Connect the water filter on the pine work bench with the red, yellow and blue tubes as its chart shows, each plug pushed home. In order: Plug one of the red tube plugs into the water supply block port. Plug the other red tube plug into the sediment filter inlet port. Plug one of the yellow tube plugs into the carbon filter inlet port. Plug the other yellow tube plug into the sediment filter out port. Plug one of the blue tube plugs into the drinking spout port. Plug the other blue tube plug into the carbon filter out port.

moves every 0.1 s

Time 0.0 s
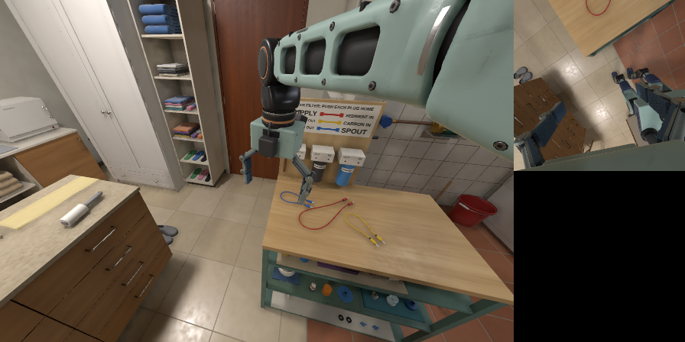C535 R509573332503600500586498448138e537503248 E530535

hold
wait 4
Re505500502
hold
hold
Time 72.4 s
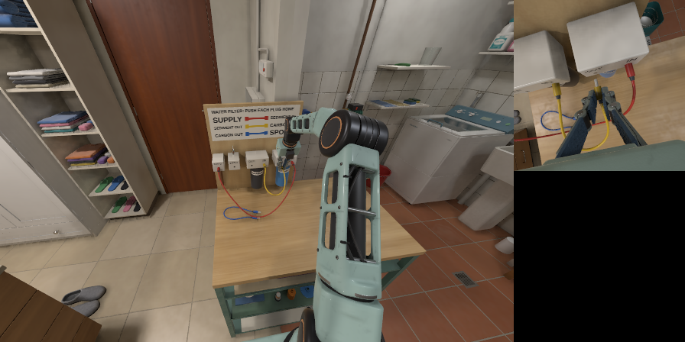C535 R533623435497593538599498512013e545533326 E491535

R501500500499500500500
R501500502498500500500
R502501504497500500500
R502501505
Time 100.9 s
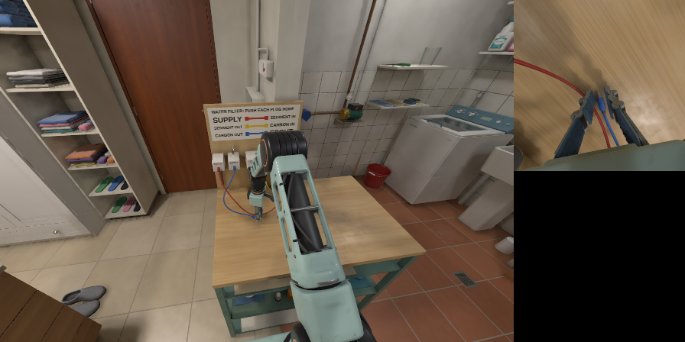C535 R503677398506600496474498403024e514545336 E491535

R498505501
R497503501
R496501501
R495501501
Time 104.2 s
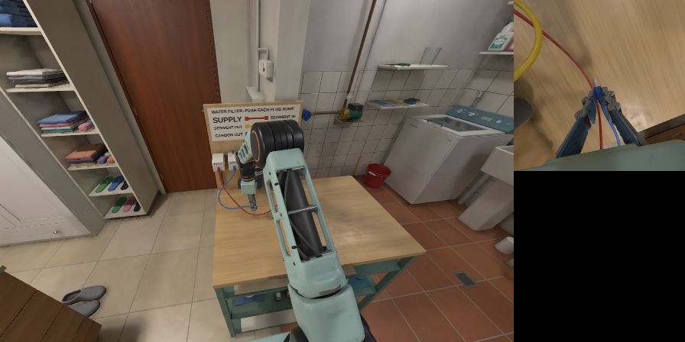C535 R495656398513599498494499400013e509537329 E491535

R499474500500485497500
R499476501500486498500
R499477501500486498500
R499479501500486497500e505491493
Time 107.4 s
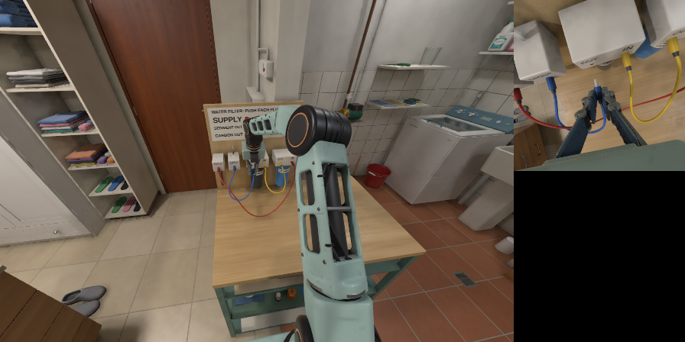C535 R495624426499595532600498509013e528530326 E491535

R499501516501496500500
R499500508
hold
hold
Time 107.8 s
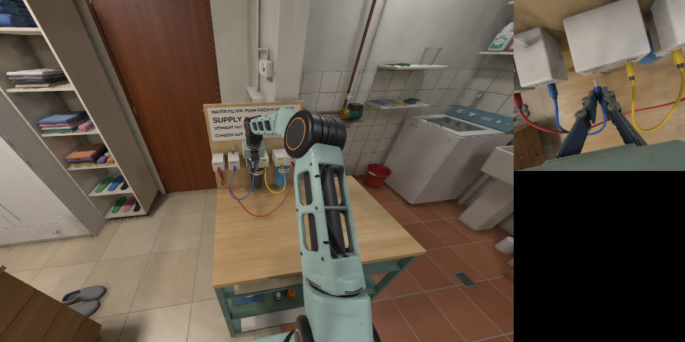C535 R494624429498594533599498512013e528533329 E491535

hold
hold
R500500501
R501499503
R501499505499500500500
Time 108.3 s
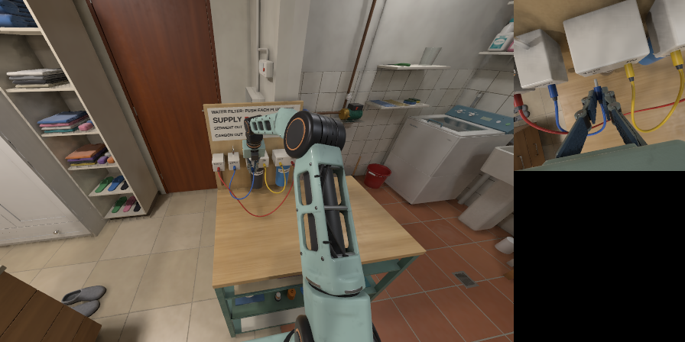C535 R494624430498594533599498512013e528534329 E491535

R501500505
R500501504
R499500503
R499499503
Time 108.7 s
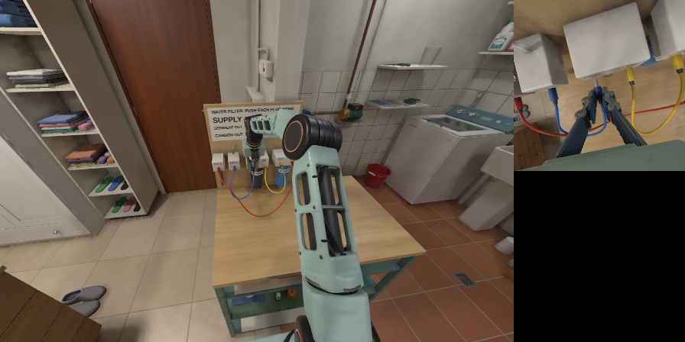C535 R494624432498595532599498512013e527536331 E491535

R499500503
R500500503
R500500502
R499500503
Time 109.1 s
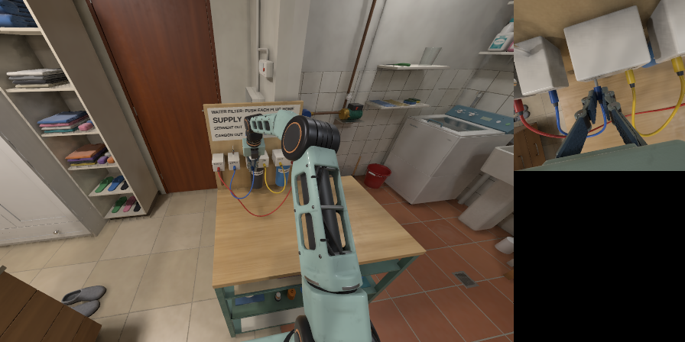C535 R494624433498595532599498512013e527537331 E491535

R499500504
R499500504
R499500503
R498500504
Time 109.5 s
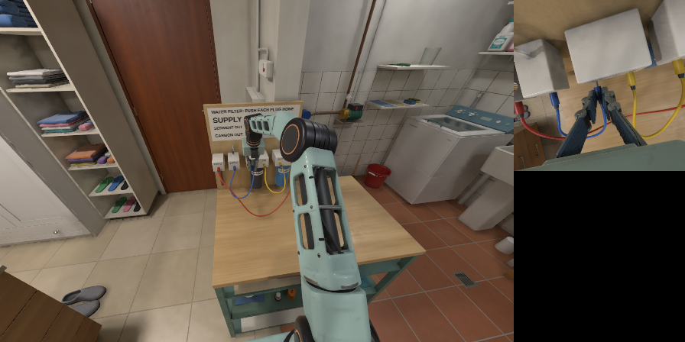C535 R494624434498595532599498512013e526538333 E491535

R498500504
hold
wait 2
R499500502
R499500503
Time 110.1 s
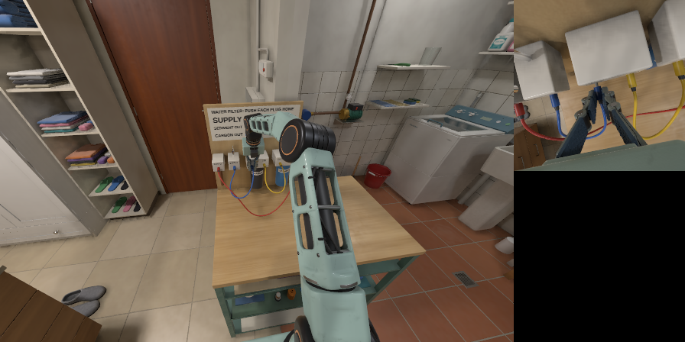C535 R494624435498595532599498512013e526539333 E491535

R499500503
R498500504
hold
R498500505501500500500
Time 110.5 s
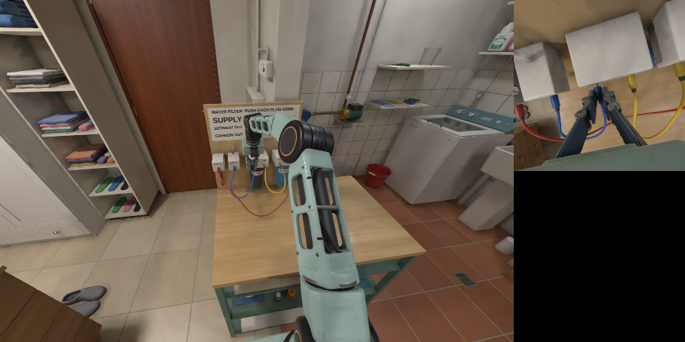C535 R494624436498595531599498512013e526540334 E491535

R498500506
R498500506
R498500507
R498500508
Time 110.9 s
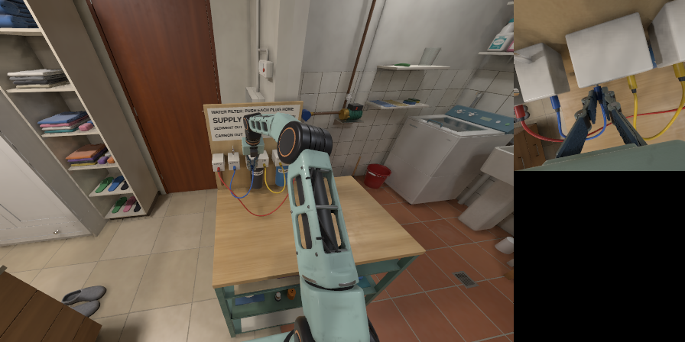C535 R494624436499595531599498511013e525541335 E491535

R498500509
R498500509
hold
R498500507
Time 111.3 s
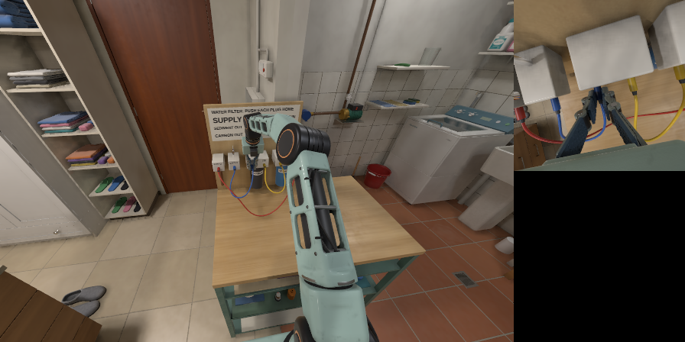C535 R493624437498595531599498512013e525542336 E491535

hold
hold
R499500504e505500500
R499500501
R500500498
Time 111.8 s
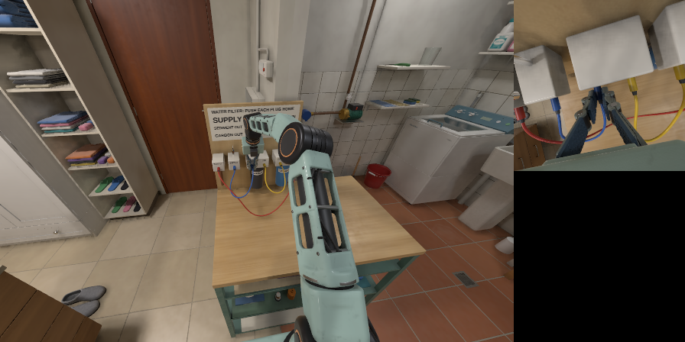C535 R494624437498595532599498512013e526541335 E491535

R500500495
R500500495
R500500495
hold
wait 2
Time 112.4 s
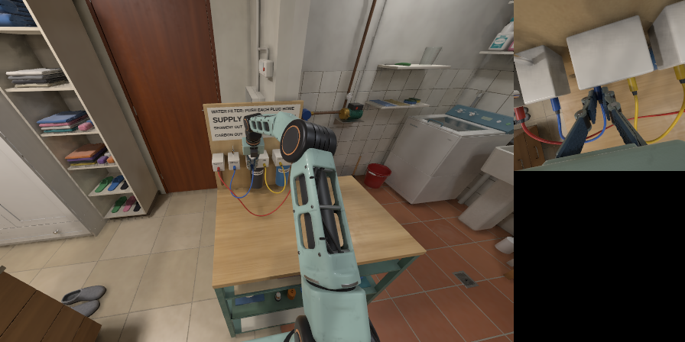C535 R494624436498594533599498511013e527539333 E491535

R500500497499500500520
R499499499
R500494498
R500488498
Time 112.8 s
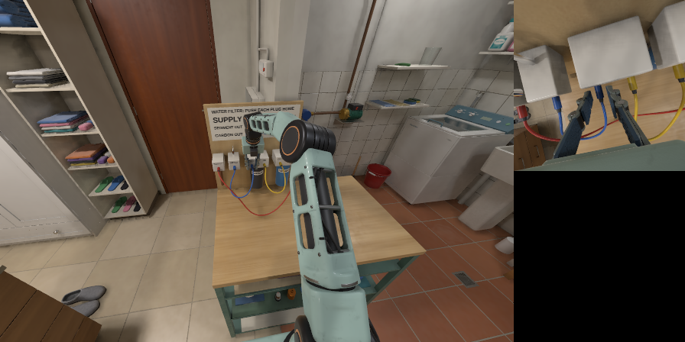C535 R494622436498594533599498511033e527540334 E491535

R502480493
R503474487499500500505
R505473480500500500500
R507477475500499500524
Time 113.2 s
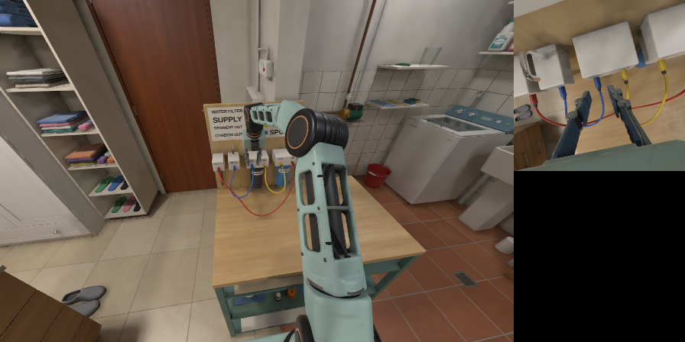C535 R495612429498594533599498512040e528532328 E491535

R508478472501499500500
R509478470501500500540
R508480468501500500534
R508483468500500500540
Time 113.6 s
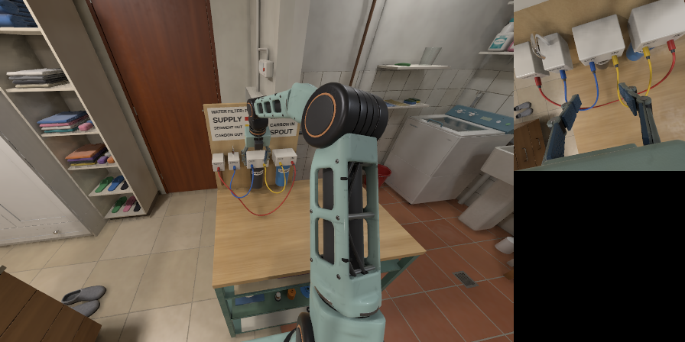C535 R499603416497594535599498512091e532520314 E491535

R509487468500500500534
R509490468500500500540
R508492469501500500500
R506494473
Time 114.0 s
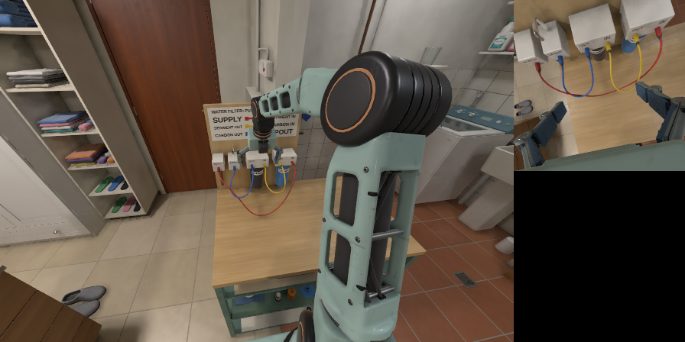C535 R502598403497593537599498512138e533510299 E491535

R505497480
R504498486
R502499492
hold
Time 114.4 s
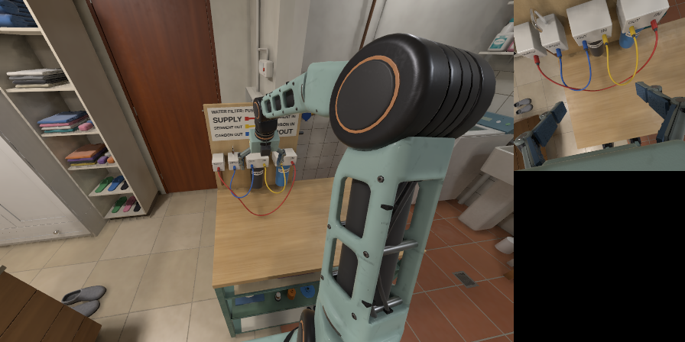C535 R503597397497593537599498512138e533507292 E491535

R500501500500500500500
hold
hold
hold
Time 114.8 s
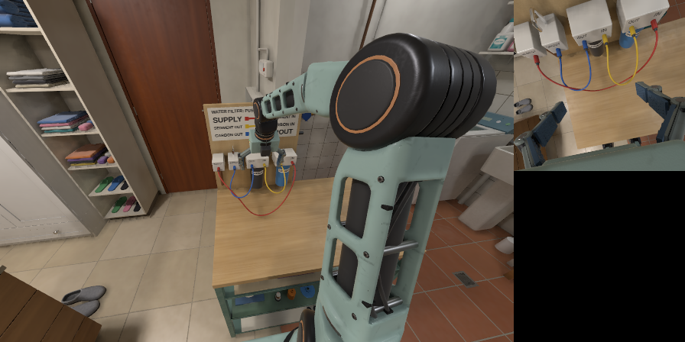C535 R503598397497593537599498512138e533507292 E491535

hold
hold
hold
hold
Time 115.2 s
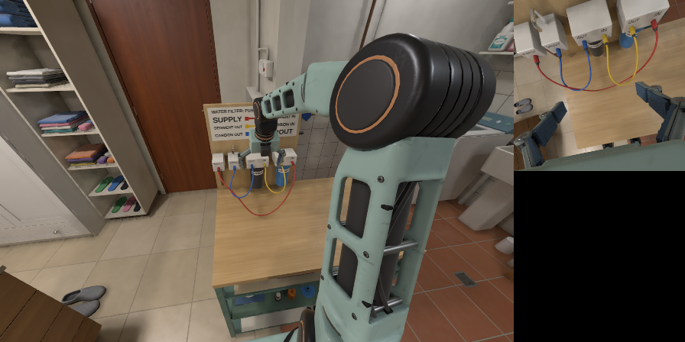C535 R503598397497593537599498512138e533507292 E491535

hold
hold
hold
hold
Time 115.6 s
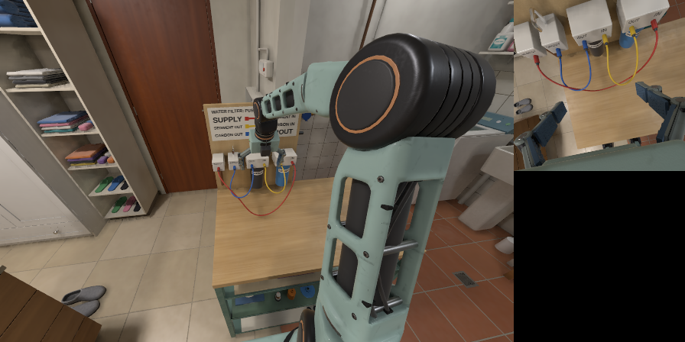C535 R503598397497593537599498512138e533507292 E491535

done
